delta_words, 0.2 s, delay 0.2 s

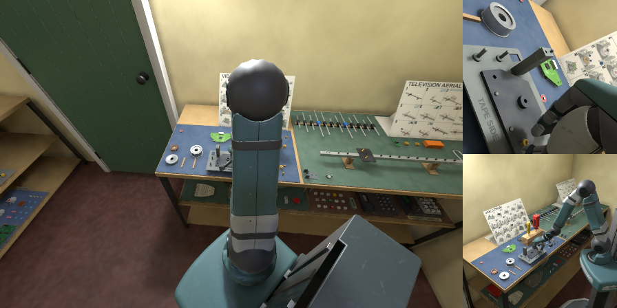R 26 680 552, 19 98 8, -29 -2 96, 6, tips 15 32 124, 16 62 125, 7 44 71. Base. Head -43 49. Camera 735, 0 75 66, 100 0 0

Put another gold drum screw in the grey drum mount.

R right 39 up 24 near 9 cw 5t500500500i499499500m499500502 B500500500
